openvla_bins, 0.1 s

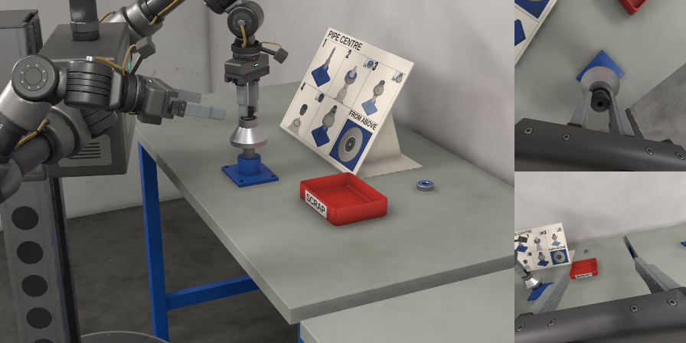R -90 -116 1422, 89 11 44, 39 30 -87, 110. L -21 -146 1895, 2 93 38, -59 32 -74, 29. Base. Camera 754, -2 -92 -38

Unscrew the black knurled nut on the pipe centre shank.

128 128 128 128 128 128 255 128 128 128 128 127 128 100 128 128 128
